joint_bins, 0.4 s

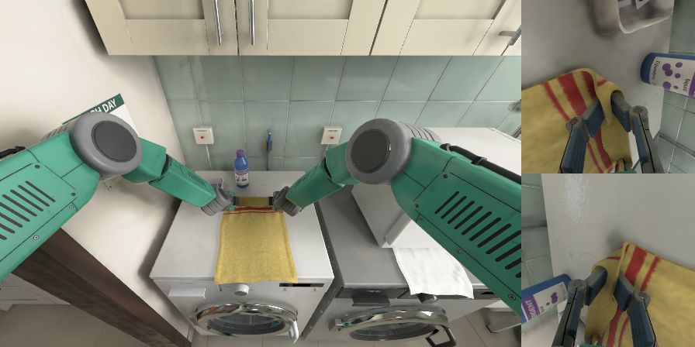R joints 95 -12 17 68 35 21 58, 680 -58 887, 66 14 -74, -75 5 -66, 3. L joints 95 -1 22 73 26 23 56, 681 114 887, 66 -15 -74, 75 3 66, 3. Torso joints 476. Base. Head 0 39. Camera 133 1 1490, 77 0 -63, 0 -100 0

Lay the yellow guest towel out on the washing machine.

114 125 121 96 154 111 103 0 117 121 120 98 141 110 122 0 128 128 128 128 128 128
